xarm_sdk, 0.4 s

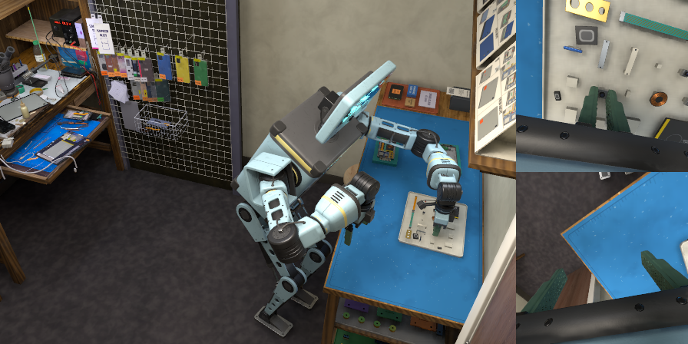R 389 -212 1057, 0 0 -100, 0 100 0, 110. L 568 138 879, 0 1 -100, -30 95 1, 13. Base. Camera 850 -1358 2329, -47 60 -65, 79 61 0
right.set_servo_cartesian([389.0, -212.3, 1056.7, 180.0, 0.0, -180.0])
right.set_gripper_position(850)
left.set_servo_cartesian([567.9, 137.8, 879.2, 179.6, 0.0, -162.3])
left.set_gripper_position(104)
base.move(0.0, 0.0, 0.0)

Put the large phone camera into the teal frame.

right.set_servo_cartesian([388.9, -212.4, 1056.7, 180.0, 0.1, -180.0])
left.set_servo_cartesian([565.3, 160.3, 913.8, 179.6, 0.0, -162.3])
left.set_gripper_position(82)
base.move(-0.1, 0.0, 0.0)
